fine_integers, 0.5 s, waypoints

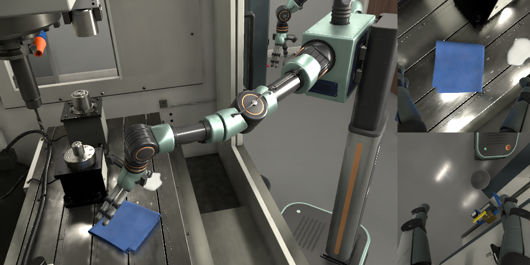R 411 -361 999, 0 0 -100, 0 100 0, 126, tips 0 -75 146, 12 74 147, -12 74 147. L 360 843 1003, 38 2 -93, 7 -100 0, 126, tips 0 102 126, 12 -102 129, -12 -102 129. Camera -271 1345 1693, 50 -69 -53, -83 -56 -5
41055,-36067,99881,8,-31393,2,12610,0,-7488,14559,1152,7362,14675,-1152,7362,14675,35984,84267,100317,-30719,-1032,-6033,12610,0,10202,12568,1151,-10226,12854,-1152,-10225,12855

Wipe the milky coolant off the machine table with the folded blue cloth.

41058,-36044,99887,6,-31405,-11,12610,0,-7487,14559,1151,7360,14675,-1152,7360,14675,36536,85689,91715,-29833,-4374,-6360,12610,0,10242,12513,1152,-10229,12814,-1152,-10228,12814
